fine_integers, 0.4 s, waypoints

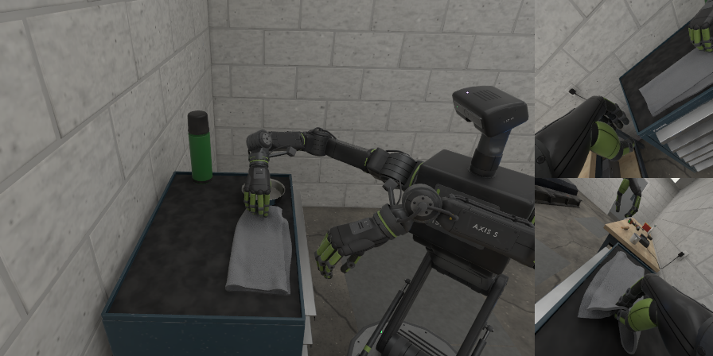R 419 -449 49, 12 13 -98, 69 71 18, 0, tips 17 38 124, 22 53 126, 7 51 126, -13 47 122, -28 49 109. L 537 -105 142, 12 -12 -99, -70 69 -17, 26, tips 15 -26 124, 21 -67 125, 4 -68 126, -13 -68 122, -28 -70 109. Camera 1040 188 673, -61 -62 -49, -72 70 2
41903,-44851,4911,11527,28472,2580,0,1712,3753,12445,2202,5274,12623,651,5112,12619,-1269,4686,12159,-2789,4923,10921,53676,-10501,14204,-11881,28228,-2429,2604,1528,-2646,12428,2083,-6728,12543,404,-6773,12564,-1292,-6823,12160,-2795,-6990,10875

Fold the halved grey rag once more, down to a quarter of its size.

43362,-43510,7372,11517,28466,2578,0,1953,7272,10626,1940,3203,11593,473,4066,11953,-1255,4670,12111,-2766,4974,10917,53681,-10495,14199,-11879,28230,-2433,2654,1519,-2593,12482,2086,-6721,12545,407,-6767,12567,-1283,-6759,12171,-2787,-6996,10872
